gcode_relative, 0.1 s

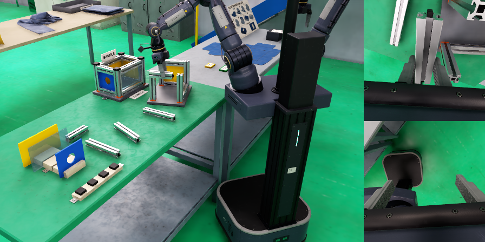R 333 -295 351, 0 0 -100, 0 -100 0, 110. L 212 532 204, -11 -17 -98, 87 -50 -1, 30. Base. Camera -1457 961 888, 83 -26 -49, -30 -95 0

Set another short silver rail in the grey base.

T2 G91 G1 X16.9 Y-10.6 Z4.4 A0.2 B0.1 C0.5 S19.6
